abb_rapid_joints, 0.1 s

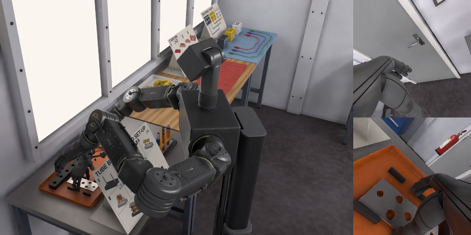R joints 64 43 -106 63 -40 29 101, 546 -242 865, 2 3 -100, 49 87 4, 74, tips 12 -5 104, 20 81 105, 5 82 105, -8 34 55, -18 33 50. L joints 119 52 -96 119 79 -81 68, 492 166 1297, 0 0 -100, -100 0 0, 81, tips 13 10 103, 18 -89 104, 3 -90 105, -11 -90 102, -24 -88 86. Torso joints 875. Base. Camera 322 1103 2071, -13 -84 -53, -99 12 4
T_ROB_R: MoveAbsJ [63.8,43.3,-105.7,62.7,-40.5,28.6,100.6], vmax, fine, tool0;
T_ROB_R: g_MoveTo 74.2;
T_ROB_R: Set_thumb [12.4,-5.5,103.7];
T_ROB_R: Set_index [19.7,81.1,105.1];
T_ROB_R: Set_middle [5.3,81.5,105.4];
T_ROB_R: Set_ring [-8.1,34.0,55.3];
T_ROB_R: Set_little [-17.6,33.0,50.3];
T_ROB_L: MoveAbsJ [118.6,52.1,-96.3,119.1,79.1,-81.3,68.1], vmax, fine, tool0;
T_ROB_L: g_MoveTo 80.6;
T_ROB_L: Set_thumb [12.7,10.4,103.3];
T_ROB_L: Set_index [17.7,-89.1,104.2];
T_ROB_L: Set_middle [3.4,-89.6,105.2];
T_ROB_L: Set_ring [-10.5,-90.1,102.1];
T_ROB_L: Set_little [-23.7,-87.9,85.7];
Set_torso [875.5];
Set_base [0.0,0.0,0.0];

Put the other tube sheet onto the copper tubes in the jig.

T_ROB_R: MoveAbsJ [62.8,43.1,-104.5,62.0,-39.8,28.8,99.3], vmax, fine, tool0;
T_ROB_R: g_MoveTo 58.5;
T_ROB_R: Set_thumb [12.9,4.2,105.5];
T_ROB_R: Set_index [19.7,78.2,105.1];
T_ROB_R: Set_middle [5.2,79.1,105.4];
T_ROB_R: Set_little [-17.4,33.0,50.4];
T_ROB_L: MoveAbsJ [118.5,52.0,-96.3,118.8,79.1,-81.2,68.0], vmax, fine, tool0;
Set_base [0.2,0.0,0.0];
